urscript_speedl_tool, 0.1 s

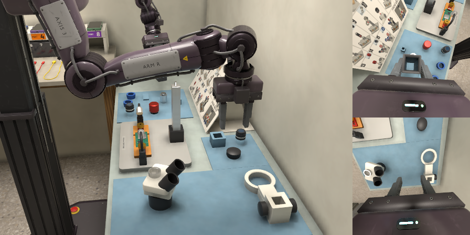R 145 418 712, 0 100 0, 99 0 12, 50. L -72 481 1355, 24 81 -53, -91 0 -40, 42. Base. Camera 655, 0 49 87, 100 1 0

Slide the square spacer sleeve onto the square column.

speedl(in_tool([0.000, 0.000, 0.000, 0.00, 0.00, 0.00]), a=5) # right
rq_move(138) # right
speedl(in_tool([0.199, 0.022, -0.102, -0.09, 0.00, 0.07]), a=5) # left
rq_move(197) # left
set_base([0.000, 0.000, 0.00])
